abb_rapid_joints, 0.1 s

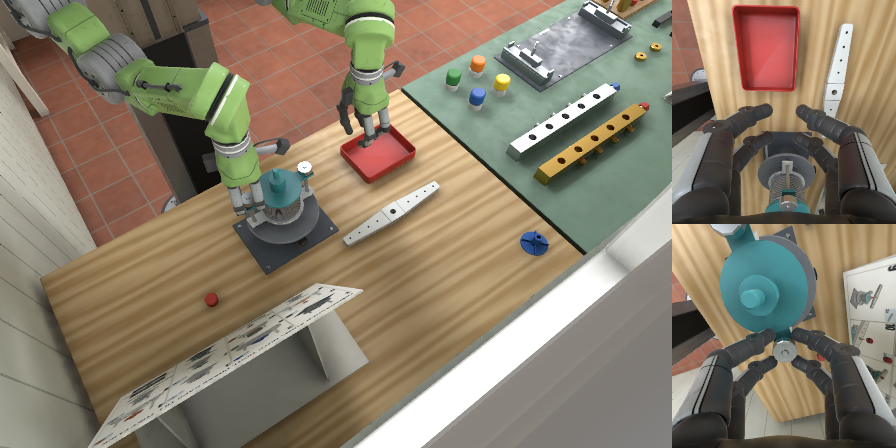R joints -17 1 51 63 113 156 149, 512 -67 175, 0 0 -100, 94 -33 0, 17, tips 18 -17 147, 18 16 147, -18 16 146, -18 -16 147. L joints 2 -16 80 44 128 137 -54, 503 210 171, 0 0 -100, 100 -1 0, 25, tips 18 20 147, 18 -21 147, -18 -21 147, -18 20 147. Torso joints 844. Base. Camera 1017 -221 901, -42 30 -85, 58 81 0
T_ROB_R: MoveAbsJ [-16.8,1.0,51.4,63.3,113.1,155.9,149.4], vmax, fine, tool0;
T_ROB_R: g_MoveTo 17.0;
T_ROB_R: Set_thumb [18.4,-16.7,146.6];
T_ROB_R: Set_index [18.4,16.3,146.9];
T_ROB_R: Set_middle [-18.4,16.2,146.3];
T_ROB_R: Set_ring [-18.4,-16.1,146.7];
T_ROB_L: MoveAbsJ [1.6,-16.2,79.8,43.9,127.9,137.4,-54.2], vmax, fine, tool0;
T_ROB_L: g_MoveTo 25.0;
T_ROB_L: Set_thumb [18.4,20.4,146.5];
T_ROB_L: Set_index [18.4,-20.6,146.8];
T_ROB_L: Set_middle [-18.4,-20.5,146.6];
T_ROB_L: Set_ring [-18.4,20.0,146.7];
Set_torso [843.7];
Set_base [0.0,0.0,0.0];

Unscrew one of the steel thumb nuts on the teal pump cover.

T_ROB_R: MoveAbsJ [-16.7,1.1,51.3,63.2,113.3,155.7,148.8], vmax, fine, tool0;
T_ROB_R: g_MoveTo 6.9;
T_ROB_R: Set_thumb [18.4,-11.7,146.6];
T_ROB_R: Set_index [18.4,10.3,146.9];
T_ROB_R: Set_middle [-18.4,12.2,146.3];
T_ROB_R: Set_ring [-18.4,-11.1,146.7];
T_ROB_L: g_MoveTo 25.2;
T_ROB_L: Set_thumb [18.4,20.8,146.2];
T_ROB_L: Set_index [18.4,-20.9,146.6];
T_ROB_L: Set_middle [-18.4,-20.9,146.7];
T_ROB_L: Set_ring [-18.4,20.4,146.8];
Set_base [-0.1,-0.1,0.0];
